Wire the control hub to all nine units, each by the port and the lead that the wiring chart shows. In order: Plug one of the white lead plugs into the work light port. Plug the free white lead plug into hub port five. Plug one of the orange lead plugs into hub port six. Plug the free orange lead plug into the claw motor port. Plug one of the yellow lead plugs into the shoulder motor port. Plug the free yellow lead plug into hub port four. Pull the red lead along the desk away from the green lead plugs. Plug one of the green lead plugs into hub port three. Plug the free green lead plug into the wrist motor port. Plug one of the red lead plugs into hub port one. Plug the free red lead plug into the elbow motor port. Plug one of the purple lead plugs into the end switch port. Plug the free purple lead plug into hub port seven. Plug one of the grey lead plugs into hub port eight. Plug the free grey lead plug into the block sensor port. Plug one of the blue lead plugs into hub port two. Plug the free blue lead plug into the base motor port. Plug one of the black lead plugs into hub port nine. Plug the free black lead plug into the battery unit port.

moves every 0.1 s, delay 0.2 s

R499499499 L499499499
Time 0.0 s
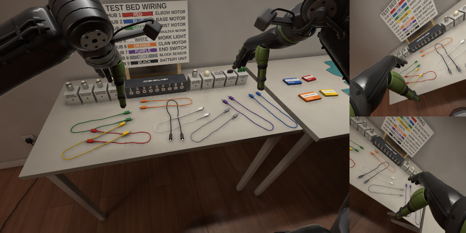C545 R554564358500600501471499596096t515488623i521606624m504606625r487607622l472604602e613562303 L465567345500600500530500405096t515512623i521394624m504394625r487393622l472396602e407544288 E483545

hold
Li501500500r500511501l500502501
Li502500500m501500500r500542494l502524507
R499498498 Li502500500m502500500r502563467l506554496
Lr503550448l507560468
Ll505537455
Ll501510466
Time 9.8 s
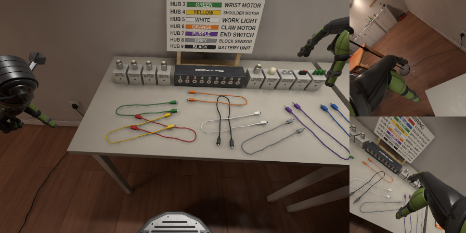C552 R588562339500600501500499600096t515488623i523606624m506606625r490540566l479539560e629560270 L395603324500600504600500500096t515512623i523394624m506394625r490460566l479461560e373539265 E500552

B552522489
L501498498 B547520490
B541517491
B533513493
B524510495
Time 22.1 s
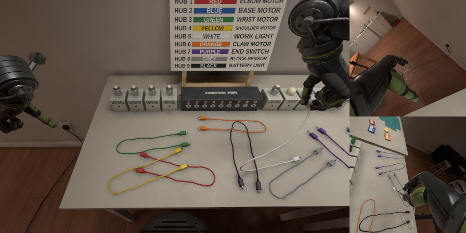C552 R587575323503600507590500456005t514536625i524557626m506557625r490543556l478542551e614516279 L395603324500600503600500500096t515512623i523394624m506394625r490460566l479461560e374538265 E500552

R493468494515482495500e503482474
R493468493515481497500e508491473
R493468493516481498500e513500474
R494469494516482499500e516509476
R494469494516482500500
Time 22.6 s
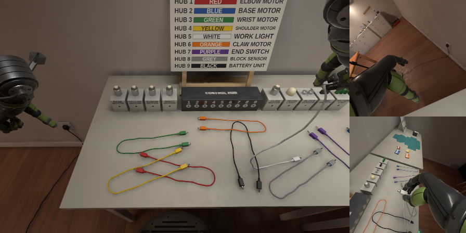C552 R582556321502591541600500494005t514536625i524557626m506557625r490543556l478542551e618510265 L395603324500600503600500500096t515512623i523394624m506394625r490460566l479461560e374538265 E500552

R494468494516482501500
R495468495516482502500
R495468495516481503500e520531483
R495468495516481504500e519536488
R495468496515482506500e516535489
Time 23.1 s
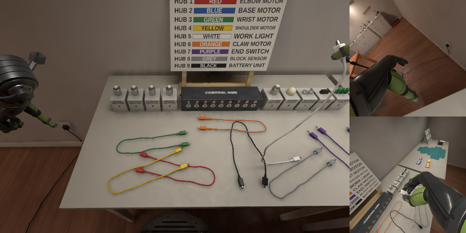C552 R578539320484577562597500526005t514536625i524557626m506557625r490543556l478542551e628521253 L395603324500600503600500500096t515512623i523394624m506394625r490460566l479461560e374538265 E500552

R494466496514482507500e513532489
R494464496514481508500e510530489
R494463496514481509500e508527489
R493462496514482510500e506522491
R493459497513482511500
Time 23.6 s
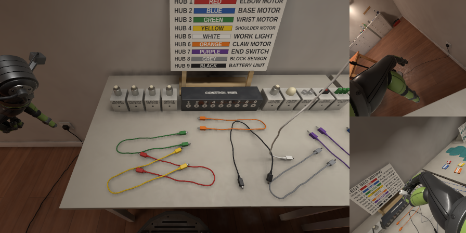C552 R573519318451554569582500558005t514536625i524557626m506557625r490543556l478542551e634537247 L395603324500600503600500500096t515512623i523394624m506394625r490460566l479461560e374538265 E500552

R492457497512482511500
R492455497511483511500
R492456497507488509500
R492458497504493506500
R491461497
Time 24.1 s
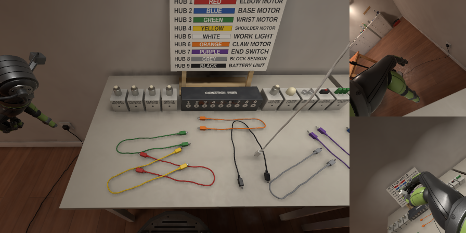C552 R568495316424529558560500580005t514536625i524557626m506557625r490543556l478542551e634539247 L395603324500600504600500500096t515512623i523394624m506394625r490460566l479461560e373538265 E500552

R492465497501499501500
R494469497e492476507
R495473498e492479507
R497477498e492484510
R498481499
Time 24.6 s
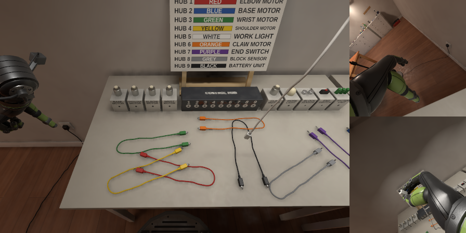C552 R564476315421526556558500582005t514536625i524557626m506557625r490543556l478542551e630526252 L395603324500600503600500500096t515512623i523394624m506394625r490460566l479461560e374538265 E500552

R498485499
R498489499
R500494499
hold
hold
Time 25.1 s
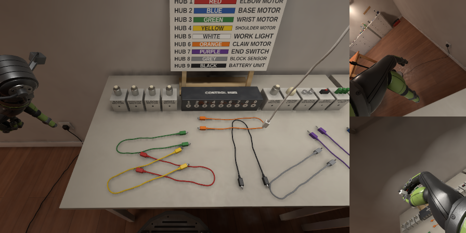C552 R564470314421526556558500582005t514536625i524557626m506557625r490543556l478542551e627521255 L395603324500600503600500500096t515512623i523394624m506394625r490460566l479461560e374538265 E500552

hold
hold
hold
hold
hold
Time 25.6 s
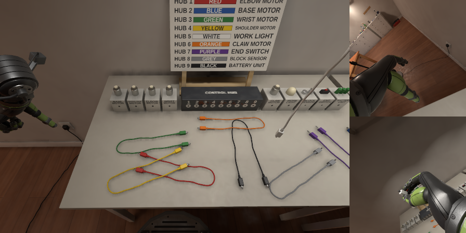C552 R564470314421526556558500581005t514536625i524557626m506557625r490543556l478542551e627521255 L395603324500600503600500500096t515512623i523394624m506394625r490460566l479461560e373538265 E500552

hold
hold
hold
hold
hold
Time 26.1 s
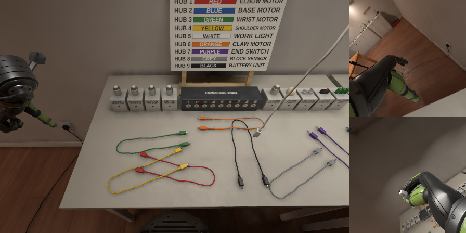C552 R564470314421526556558500581005t514536625i524557626m506557625r490543556l478542551e627521255 L395603324500600503600500500096t515512623i523394624m506394625r490460566l479461560e373538265 E500552

hold
hold
hold
hold
hold
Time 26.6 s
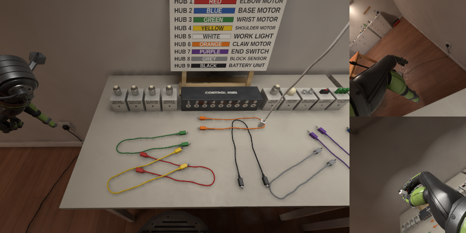C552 R564470314421526556558500581005t514536625i524557626m506557625r490543556l478542551e627521255 L395603324500600503600500500096t515512623i523394624m506394625r490460566l479461560e373538265 E500552

hold
hold
hold
hold
hold
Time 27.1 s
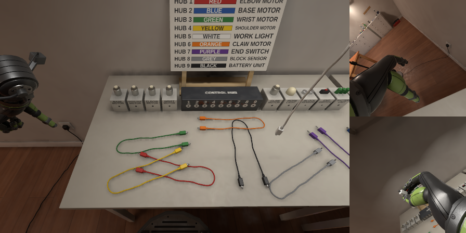C552 R564470314421526556558500581005t514536625i524557626m506557625r490543556l478542551e627521255 L395603324500600503600500500096t515512623i523394624m506394625r490460566l479461560e373538265 E500552

hold
hold
hold
hold
hold
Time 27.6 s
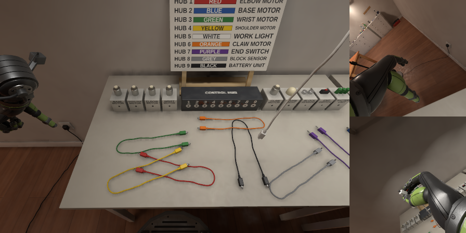C552 R564470314421526556558500581005t514536625i524557626m506557625r490543556l478542551e627521255 L395603324500600503600500500096t515512623i523394624m506394625r490460566l479461560e374538265 E500552

hold
hold
hold
hold
hold
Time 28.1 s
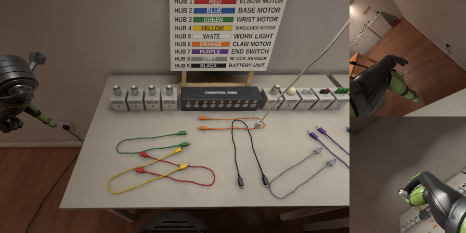C552 R564470314421526556558500581005t514536625i524557626m506557625r490543556l478542551e627521255 L395603324500600503600500500096t515512623i523394624m506394625r490460566l479461560e374538265 E500552

hold
hold
hold
hold
hold
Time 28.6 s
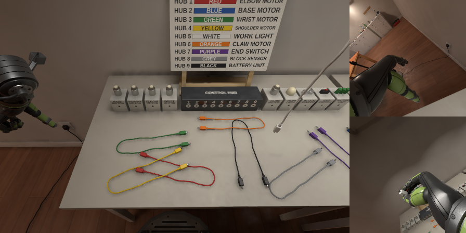C552 R564470314421526556558500581005t514536625i524557626m506557625r490543556l478542551e627521255 L395603324500600503600500500096t515512623i523394624m506394625r490460566l479461560e373538265 E500552

hold
hold
hold
hold
hold
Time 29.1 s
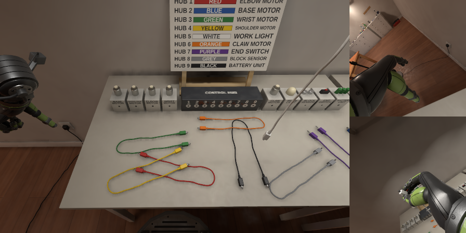C552 R564470314421526556558500581005t514536625i524557626m506557625r490543556l478542551e627521255 L395603324500600503600500500096t515512623i523394624m506394625r490460566l479461560e374538265 E500552

hold
hold
hold
hold
hold
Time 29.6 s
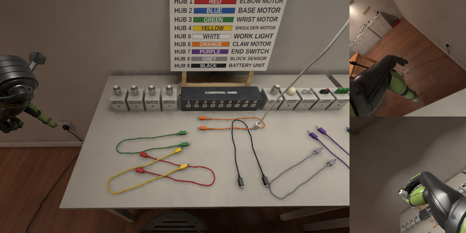C552 R564470314421526556558500581005t514536625i524557626m506557625r490543556l478542551e627521255 L395603324500600503600500500096t515512623i523394624m506394625r490460566l479461560e374538265 E500552

hold
hold
hold
hold
hold
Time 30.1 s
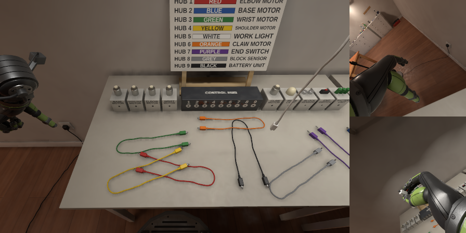C552 R564470314421526556558500581005t514536625i524557626m506557625r490543556l478542551e627521255 L395603324500600503600500500096t515512623i523394624m506394625r490460566l479461560e373538265 E500552

hold
hold
hold
hold
hold
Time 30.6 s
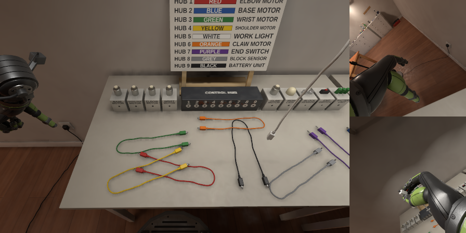C552 R564470314421526556558500581005t514536625i524557626m506557625r490543556l478542551e627521255 L395603324500600503600500500096t515512623i523394624m506394625r490460566l479461560e374538265 E500552

hold
hold
hold
hold
hold
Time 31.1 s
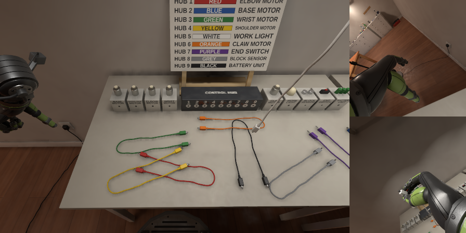C552 R564470314421526556558500581005t514536625i524557626m506557625r490543556l478542551e627521255 L395603324500600503600500500096t515512623i523394624m506394625r490460566l479461560e374538265 E500552

hold
hold
hold
hold
hold
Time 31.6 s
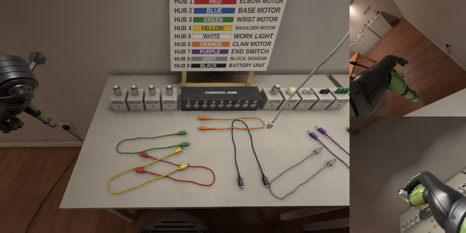C552 R564470314421526556558500581005t514536625i524557626m506557625r490543556l478542551e627521255 L395603324500600503600500500096t515512623i523394624m506394625r490460566l479461560e373538265 E500552

hold
hold
hold
hold
hold
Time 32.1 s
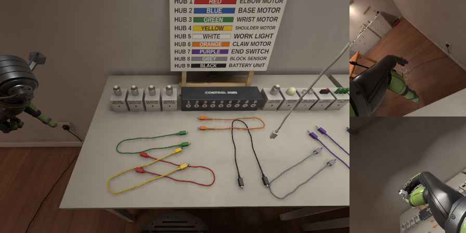C552 R564470314421526556558500581005t514536625i524557626m506557625r490543556l478542551e627521255 L395603324500600503600500500096t515512623i523394624m506394625r490460566l479461560e373538265 E500552

hold
R496503500
R492508501
R489513501
R487516502
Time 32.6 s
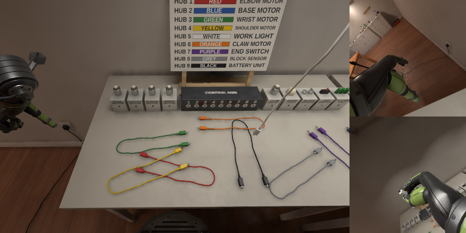C552 R562472315421526556558500582005t514536625i524557626m506557625r490543556l478542551e627522255 L395603324500600503600500500096t515512623i523394624m506394625r490460566l479461560e373538265 E500552

R484521503
R483526504
R485533505
R488539506
R495543508
